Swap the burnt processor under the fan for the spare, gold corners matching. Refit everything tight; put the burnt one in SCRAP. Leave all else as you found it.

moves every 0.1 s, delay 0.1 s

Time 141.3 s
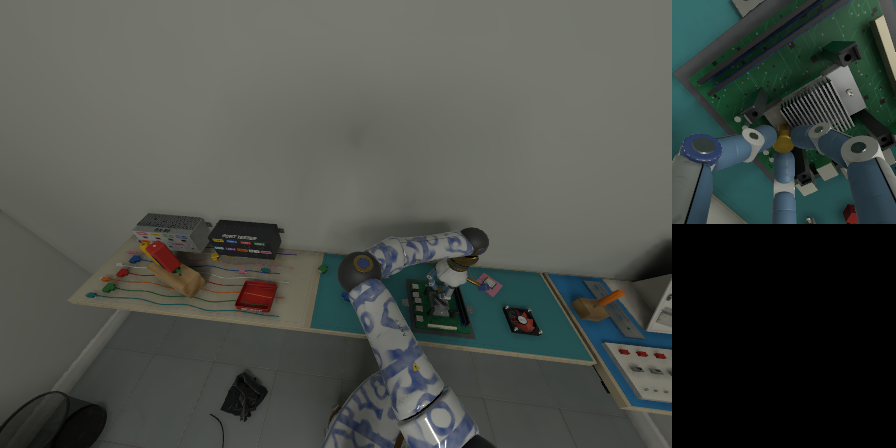C545 R590676347500600500410500456014t500484645i512508646m488507645e514607319 E525545

R500499500500449500500m506497497
R500499500500444500500i493494496m507499498e499495499
R500500499501443499500t500506497i491491494m509502497
R500500499501443499500t500507496i490490493m510500496e499496499
R500500499500443500500t500508496i489489492m511499495
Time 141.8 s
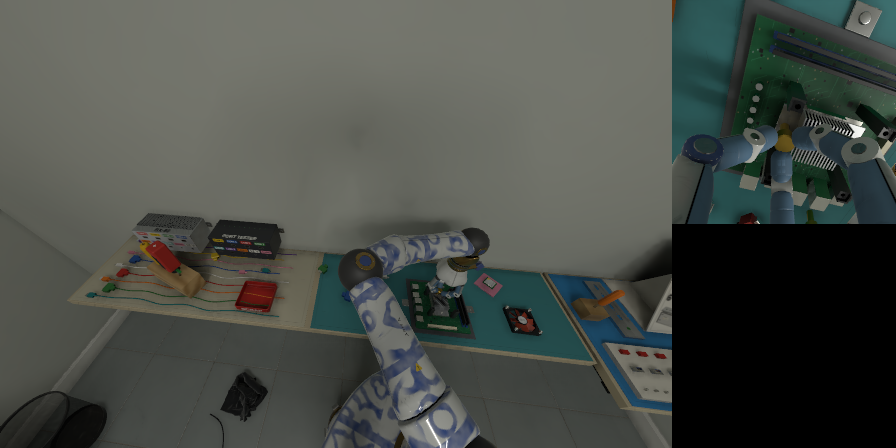C545 R590675347500600501480501402013t500485645i512509646m488505645e514604319 E525545

R501500500500443500500e502495500
R501500500500443500500m510499496
R501500500501444500500e501494499
R501500500501444500500
R501501500500443500500i492488494m509501497e501493499
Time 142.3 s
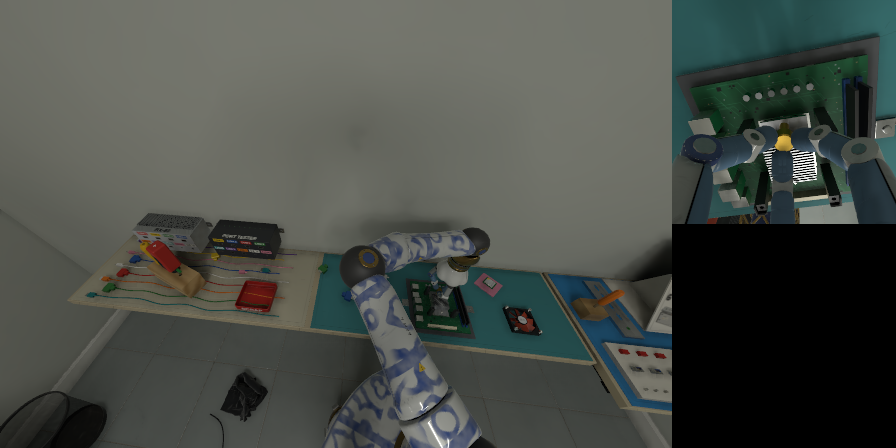C545 R590675347500600501576500435012t500485645i512508645m488505644e515601319 E525545

R501501500500443500500e503494500
R500501501500443500500i490489493m509500496
R500501501501443500500e502493499
R500501501501443500500i488490492m509498496
R500501501500443500500e504491499
